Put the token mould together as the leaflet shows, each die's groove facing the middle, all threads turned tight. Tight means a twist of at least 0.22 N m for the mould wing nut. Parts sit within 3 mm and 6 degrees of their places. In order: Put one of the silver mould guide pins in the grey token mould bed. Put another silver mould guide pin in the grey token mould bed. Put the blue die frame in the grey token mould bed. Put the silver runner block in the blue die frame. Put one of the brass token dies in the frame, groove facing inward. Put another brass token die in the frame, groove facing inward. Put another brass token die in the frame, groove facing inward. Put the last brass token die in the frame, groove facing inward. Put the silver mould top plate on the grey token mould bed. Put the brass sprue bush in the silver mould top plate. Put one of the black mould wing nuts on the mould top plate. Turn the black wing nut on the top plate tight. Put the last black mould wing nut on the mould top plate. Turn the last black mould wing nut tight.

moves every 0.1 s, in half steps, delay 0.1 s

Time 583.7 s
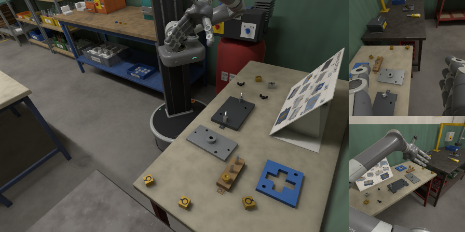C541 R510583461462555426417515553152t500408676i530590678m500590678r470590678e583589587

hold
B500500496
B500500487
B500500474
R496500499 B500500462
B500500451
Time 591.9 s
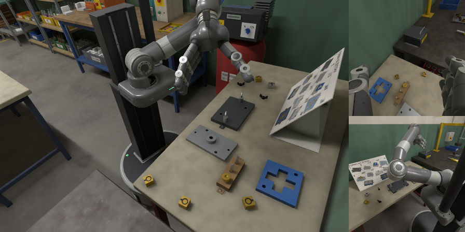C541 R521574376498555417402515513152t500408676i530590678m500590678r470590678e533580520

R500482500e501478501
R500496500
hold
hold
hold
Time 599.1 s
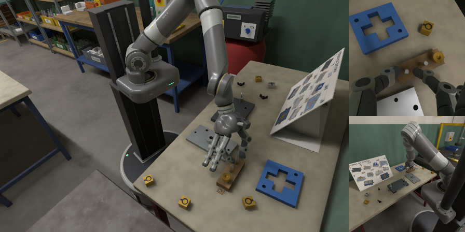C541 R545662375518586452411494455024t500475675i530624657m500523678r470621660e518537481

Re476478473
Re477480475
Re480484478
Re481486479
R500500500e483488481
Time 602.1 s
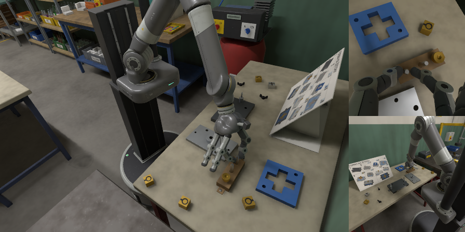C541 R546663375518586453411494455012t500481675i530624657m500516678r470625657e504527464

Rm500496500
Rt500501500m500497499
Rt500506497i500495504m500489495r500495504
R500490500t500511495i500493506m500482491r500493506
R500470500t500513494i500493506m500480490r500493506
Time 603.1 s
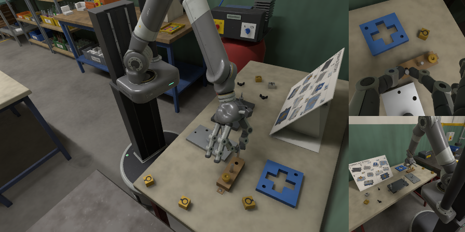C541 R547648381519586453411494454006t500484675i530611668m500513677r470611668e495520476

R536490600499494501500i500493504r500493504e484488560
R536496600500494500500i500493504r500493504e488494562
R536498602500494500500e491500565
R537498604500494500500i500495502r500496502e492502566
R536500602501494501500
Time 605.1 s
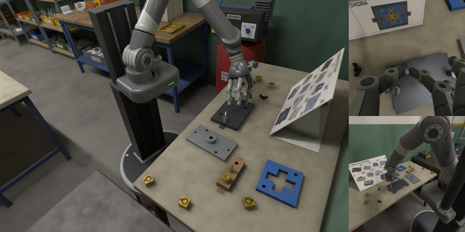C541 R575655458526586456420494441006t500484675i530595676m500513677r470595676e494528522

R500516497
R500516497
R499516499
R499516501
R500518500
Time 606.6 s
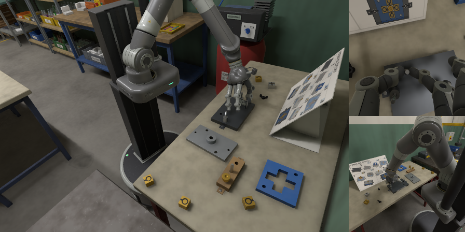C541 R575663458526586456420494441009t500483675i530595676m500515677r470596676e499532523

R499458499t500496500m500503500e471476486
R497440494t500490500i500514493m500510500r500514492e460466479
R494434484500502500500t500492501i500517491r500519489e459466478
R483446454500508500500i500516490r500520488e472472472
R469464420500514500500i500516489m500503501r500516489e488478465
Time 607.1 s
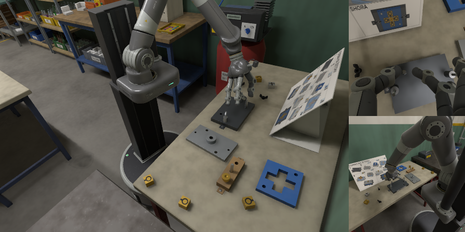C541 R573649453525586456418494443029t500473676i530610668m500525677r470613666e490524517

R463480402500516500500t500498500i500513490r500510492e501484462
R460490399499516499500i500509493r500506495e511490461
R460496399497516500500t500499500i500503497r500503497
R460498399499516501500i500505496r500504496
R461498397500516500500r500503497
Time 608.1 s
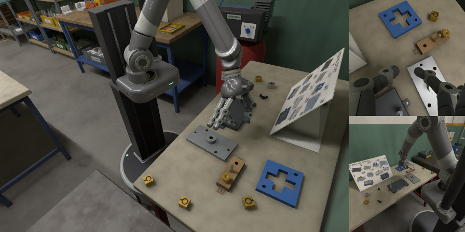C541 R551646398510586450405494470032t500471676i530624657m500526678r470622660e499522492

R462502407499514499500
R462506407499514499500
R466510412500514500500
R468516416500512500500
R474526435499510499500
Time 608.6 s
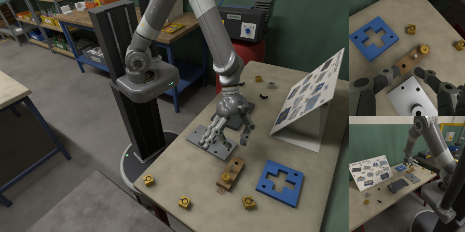C541 R542648375504586449402494482032t500471676i530625657m500526678r470622660e504526476

R481530455497508500500
R493520477
hold
R497498500500500500500
R499498501
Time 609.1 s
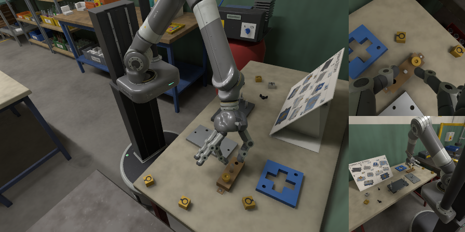C541 R539653366502586448401494487032t500471676i530625657m500526678r470622660e508529471

hold
hold
hold
R500518500t500505500m500494500r500503497
R500536500
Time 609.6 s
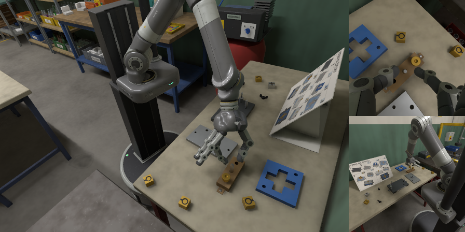C541 R539654366502586448401494487030t500472676i530625657m500525678r470622660e509530471

R500540500m500494500
R501532501t500505500m500494500
R500524500t500504500m500494500
R500518500t500504500m500494499
R500510500t500504500m500494499
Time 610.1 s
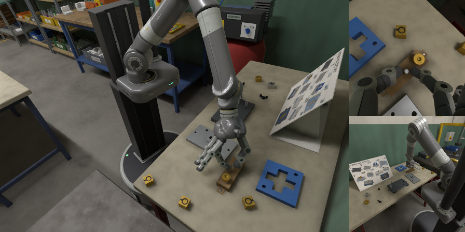C541 R539662366502586448401494487013t500479676i530625657m500516678r470621660e513534468

Rt500504500m500495500
Rt500504500m500499500
Rt500504498i500498502m500493497r500503497
Rt500509496i500493506m500485493r500499501
R500498500t500513494i500493506m500478489r500495504
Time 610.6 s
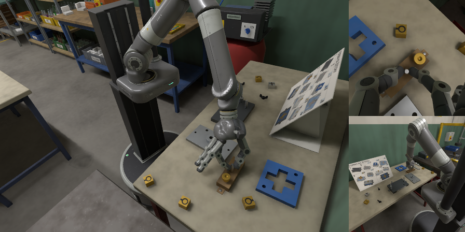C541 R539663366502586448401494487007t500482675i530622659m500513678r470620661e513534468

R500480500t500512495i500492506r500493506e487488504
R500458503t500513495i500492506r500492506e475478511
R491444514i500492506m500480491r500493505e466468525
R486440532i500492505e460462539
R481450560i500492505r500499501
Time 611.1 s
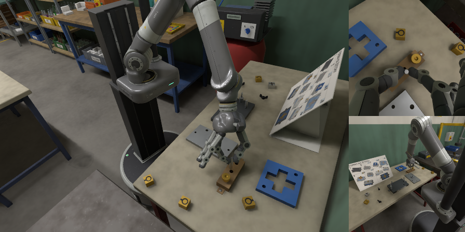C541 R537652370502586448401495486006t500483675i530610668m500512677r470607671e506527473

R481466587500498500500i500492505
R488482594500496500500i500492505e459474572
R492492590500496503500i500493504e465482566
R494498589500496503500e471488566
R498498591
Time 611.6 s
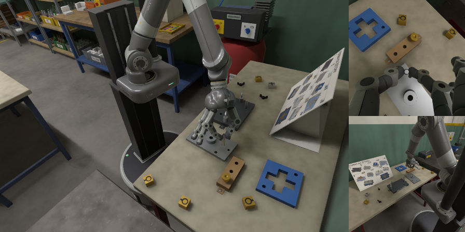C541 R534647394504586448402494483006t500483675i530599675m500512677r470608670e495520492

R498498591500498500500
R497500589501496501500
R498502591501496501500i500498500
R502504595500496500500
R505508598500496500500i500498501
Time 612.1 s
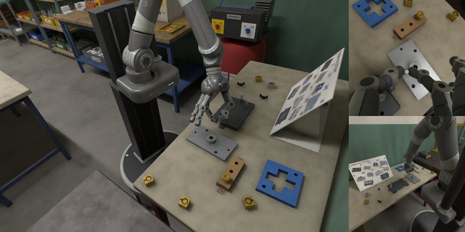C541 R534647420506586449402495480006t500483675i530597675m500512677r470608670e485519511

R509512597501496501500i500498501
R514516593501496501500e475510547
R521522583500494500500e484506528
R526530576501494501500e498506513
R531534561501496501500e514512512
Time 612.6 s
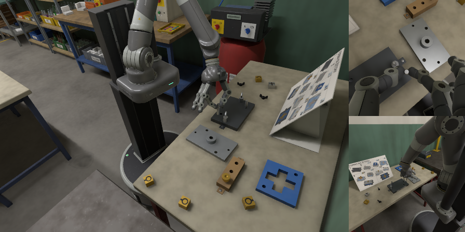C541 R538652444508585449403494475006t500483675i530595676m500512677r470608670e480522523

R533532546
R520520525501498499500
hold
hold
hold
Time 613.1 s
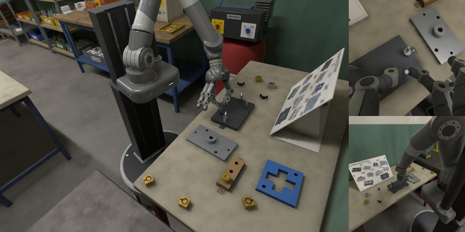C541 R543657451509585449404494474006t500483675i530595676m500512677r470608670e483525526

R500504500501500501500
R499510499
R500512497
R500512500
R500512500
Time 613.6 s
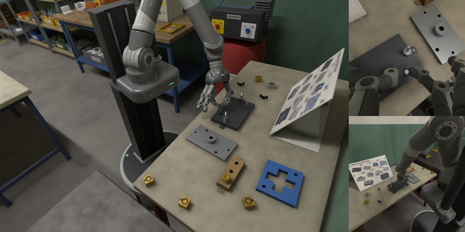C541 R543659450508586449404494474006t500483675i530595676m500512677r470608670e485526526

R500514500
R500516500
R500516500
hold
R500502500
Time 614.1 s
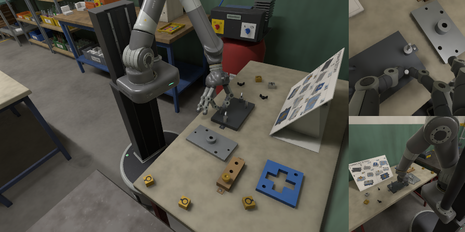C541 R543663450508586449404494474006t500483675i530595676m500512677r470608670e489528527

hold
hold
R500502500t500506498m500489496
Rt500501500m500499500
R500502500t500498500m500501500
R500498500t500497500m500502500
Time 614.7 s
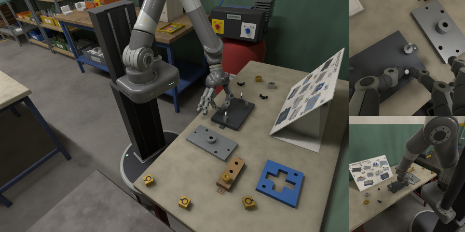C541 R543663450508586449404494474009t500482675i530595676m500514678r470608670e489528527

R499480499t500496500m500503500e483494505
R500460497500498500500t500492500i500509496m500510500r500505497e468482497
R505452482503486500500t500492500i500517491m500511500r500509494e465464464
R512456462507476502500i500517490m500509500r500511491e471456435
R517472453507472502500i500516489r500510492e487462426
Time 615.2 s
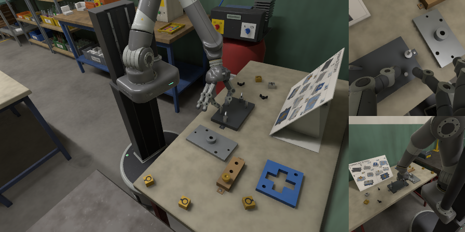C541 R544654446513587453407494464028t500473676i530609669m500524678r470615665e482521520

R517486453507470502500i500514490r500509493e498472429
R516492456506470503500i500511492
R516492456506470503500r500502498
R515494457507472502500i500502498r500502498e497482425
R513494461504476502500i500502498r500503497
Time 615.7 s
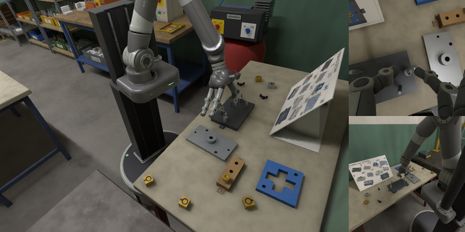C541 R549651434522590463421495439031t500472676i530622659m500526678r470622660e481515499

R513496467504478502500
R513496470506480503500i500504496
R510496467506480503500r500504496
R512496468503478503500e501498456
R510496467503478503500e503500462
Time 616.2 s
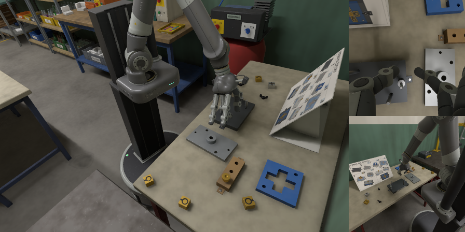C541 R553650425526592472435495424031t500472676i530622659m500526678r470622659e481513484

R513496464504476504500i500504496e505504458
R514498458504474504500e508506455
R517498456504472504500i500503497e515508457
R518498457504470504500e519510461
R517498456505470506500e522514461
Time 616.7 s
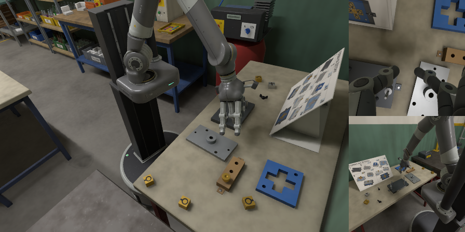C541 R557650414527594482456495410031t500472676i530621660m500526678r470622659e485515473

R521498443504462507500e527520449
R526496431505454509500e533526438
R531498421505448512500i500503497e541536428
R536502411502440514500
R539504403501436516500
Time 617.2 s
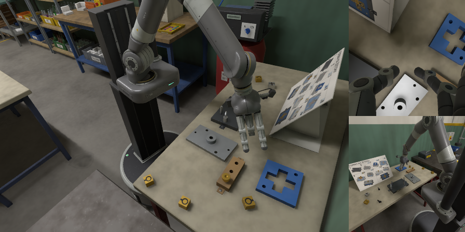C541 R565650395522598497501497400031t500472676i530620661m500526678r470622659e495524455

R539508403499434514500i500503497
R539512406498436513500
R537514410495440512500
R537518413494442511500i500503497
R537522418492444510500
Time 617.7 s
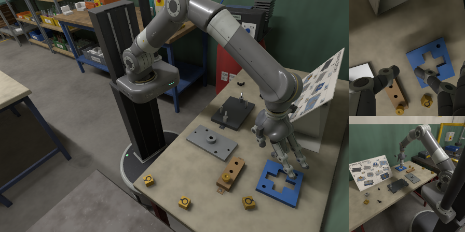C541 R575653369507600505558500419031t500472676i530619662m500526678r470622659e508547434

R534526424491448508500i500503497
R529526434490454507500i500503497
R522522450491466505500
R511510474496482501500
hold
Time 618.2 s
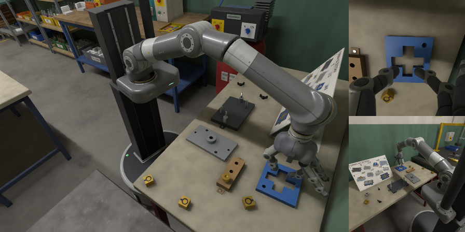C541 R581660354499600500584501445031t500472676i530616665m500526678r470622659e515567423

Ri500506495
hold
hold
R500500500i500505496
Ri500505496
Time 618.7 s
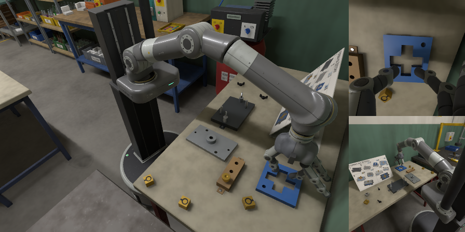C541 R581659354500600500584500445031t500472676i530619662m500526678r470622659e515567423

R503500500i500505496
Ri500504496
hold
Ri500503497
hold
Rt500494503i500502498m500505502r500501499
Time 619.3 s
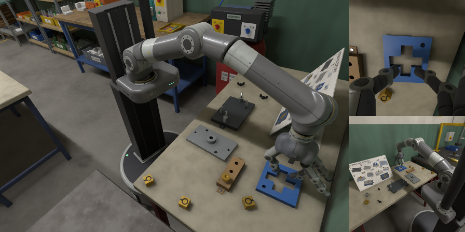C541 R582660354500600500584500445032t500472676i530622660m500526678r470622659e515567423

Rt500477507i500492506m500523505r500492506
Rt500458505i500485511m500542504r500484511
Rt500446499i500479513m500548500r500479513
Ri500485508m500542495r500485508
Ri500493503m500526495
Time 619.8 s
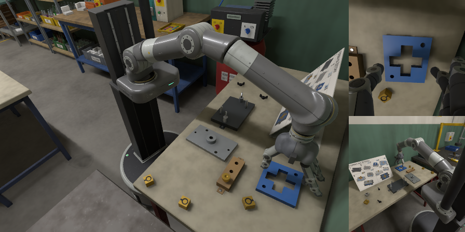C541 R582660354500600500584500445143t500417680i530593679m500583680r470593679e515567423

Rt500486495
Ri500505497
Rt500497498i500500498m500499500r500499498
R499514501t500502499i500496498m500495500r500496498
R499536501t500504499r500495498
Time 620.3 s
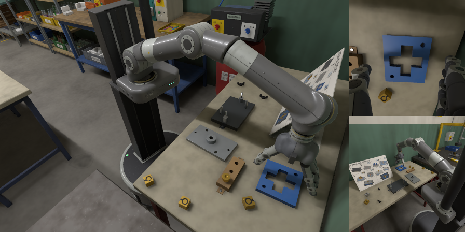C541 R581661354500600500584500445152t500410676i530587680m500588679r470587680e515567423

R499550499m500497499
R499550499t500499500i500503499m500501499r500502499
R499538501t500504501i500499500m500498500r500499500
R501526501t500501500i500501500m500499500r500500499
R500516500t500507502i500496501m500496501r500496501
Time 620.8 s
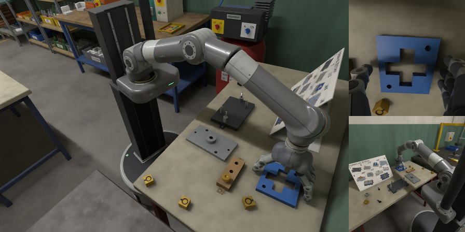C541 R581672354500600500583500445147t500415677i530586679m500584678r470585678e516572422

Rt500499500i500499500m500501500r500500499
Rt500498499m500501500
Ri500500499
Rt500500499m500499499r500498500
R500502500t500509500i500492500m500491500r500489501
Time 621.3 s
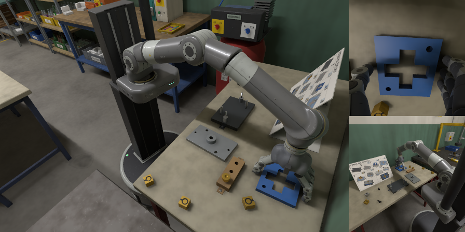C541 R581673354500600500584500445147t500414676i530584678m500584678r470584678e516572422

Rt500512500i500489500m500489500r500487501
R500502500t500510500i500489500m500488500r500488500
R500502500t500507500i500491500m500496500r500496500
Rt500494500i500496500m500496500r500501500
Rt500502502i500498501r500496501
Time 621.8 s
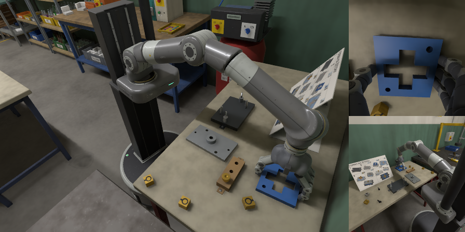C541 R581673354500600500584500445126t500423676i530572678m500572678r470573678e516573422

Rt500516503i500493501m500491501r500489501
Rt500530503i500486502m500485502r500483502
Rt500529502i500485501m500484501r500484501
R500498500t500532501i500481501m500480501r500480501
R500480500
R500454503
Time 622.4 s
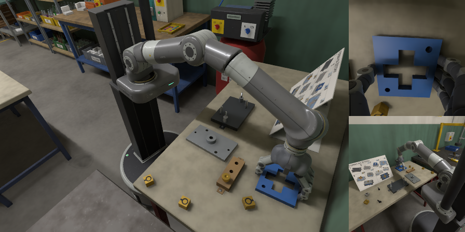C541 R581673354500600500584500445122t500424677i530569679m500569678r470570678e516572422

R500422506
R498398513
R493400531
R487418557499502501500
R482440581
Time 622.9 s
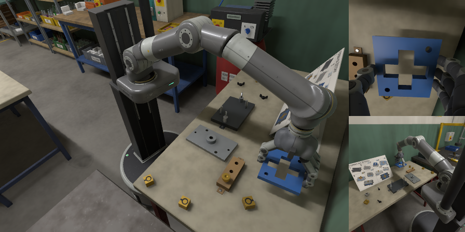C541 R580652359500600499583499445122t500424677i530569679m500569678r470569678e512555430

R479458594501502501500
R476472599501502501500
R478480601
R478486604501502501500
R476490602
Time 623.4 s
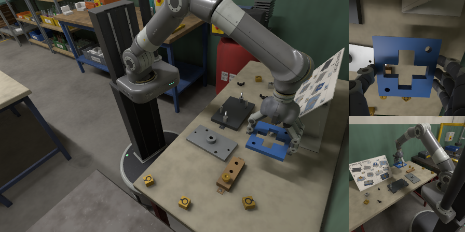C541 R575643386500600499582499443122t500424677i530569679m500569678r470569678e504534447

R476492602501502501500
R479494602
R479496602501502501500
R478498601501502501500
R478500598
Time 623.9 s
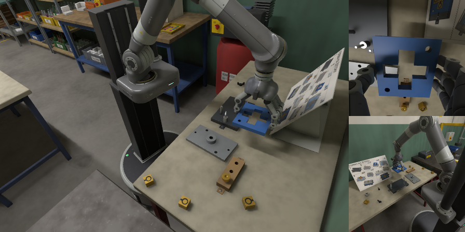C541 R568643414500600499581499442122t500424677i530569679m500569678r470569678e495523461

R478502595501502501500
R479504594
R480508591
R480514588500502500500
R481520584e490492533
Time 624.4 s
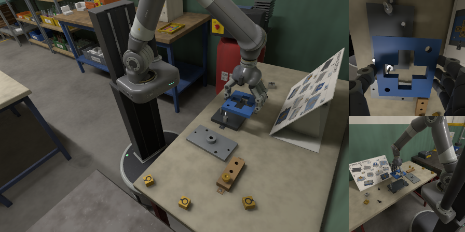C541 R562645440500600499580500440122t500424677i530569679m500569678r470569678e488517471

R485530567
R491540543
R495530518
R497510506503500500500
Rt500531501i500483501m500482501r500482501
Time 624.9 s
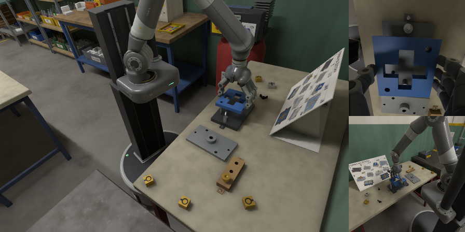C541 R560654453500600499580500440122t500424677i530569679m500569678r470569678e490518475

hold
hold
R501500499
R503506497501502501500
R504510499t500530502i500484501m500483501
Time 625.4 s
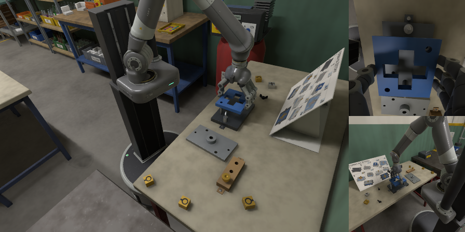C541 R560654453500600500580500440122t500424677i530569679m500569678r470569678e491518474

R500510500
R499518501
R499528501t500529502i500485501r500483501
R500536500m500484501
R500536500
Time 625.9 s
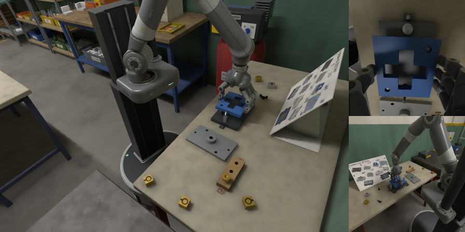C541 R560661453499600500579501439122t500424677i530569679m500569678r470569678e496521473

R499530499500500497500
R499524499
R500512500
R500502500
hold
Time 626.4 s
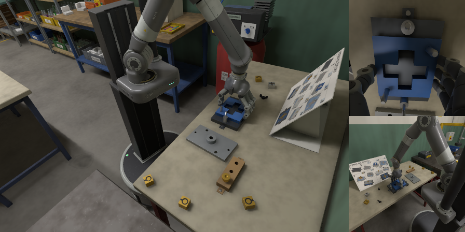C541 R560668453500600500579500439122t500424677i530569679m500569678r470569678e500523472

hold
hold
hold
R497498500
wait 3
R497500500t500522502i500494501m500485501r500492501
Rt500517503i500500501m500492502r500498501
Rt500504504i500519498m500501503r500519498
R500500500t500487500i500541488m500515501r500546485
Rt500483498i500547480m500518499r500545483
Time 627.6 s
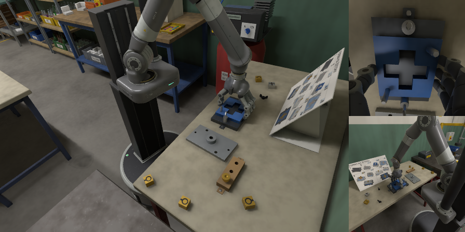C541 R560668453500600500579500439126t500425678i530581678m500573680r470581678e499523472

Ri500531484r500532483
Rt500493499i500516488r500515489
Rt500496499i500507494
hold
R500494500t500505500m500494500
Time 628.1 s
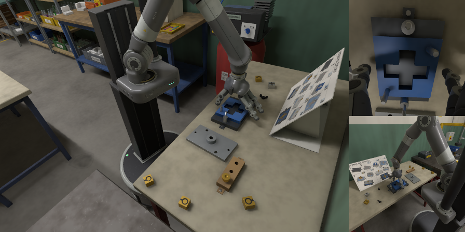C541 R560668453500600500579500439152t500408676i530623658m500590678r470624658e500523472

R500474500t500512500m500488500
R504450504500506500500m500488500
R516430515501522499500t500510499m500489499
R533428527503540497500t500507499m500489500
R550450541503560497500t500507500m500488500
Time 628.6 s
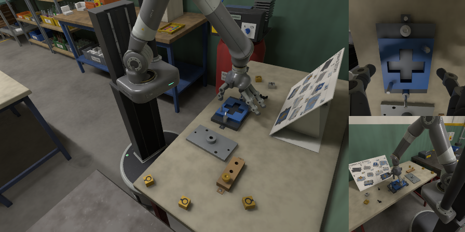C541 R564654456502600501568500427126t500423676i530624657m500572678r470624657e492519476

R560474548503572494500t500507500m500488500
R562488551502574493500t500507500m500488500
R561492553502574493500t500508500m500488500
R561496553502574493500t500508499m500488500
R562498551499574493500t500509499m500488500
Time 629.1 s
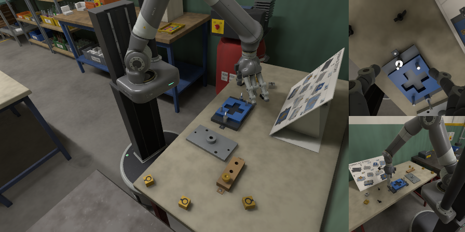C541 R579650469507600500511499401101t500431676i530624657m500555678r470624657e498522486

R562500551498576491500t500509500m500488500
R561502553496576493500t500509500m500488500
R561504553496574493500t500510500m500495500
R564506553495574494500t500510500m500495500e538546578
R562508551495574494500t500510500m500496500
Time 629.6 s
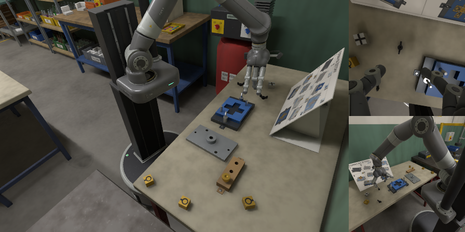C541 R596651483510599491442498419073t500444676i530624657m500541678r470624657e508531504

R564512553493574495500t500512500
R562516551493576495500t500512500m500498500
R562520551493574495500t500504500i500500501m500493499
R561524550493570498500t500501500i500501500m500499500
R557528545494566500500t500504499m500496499
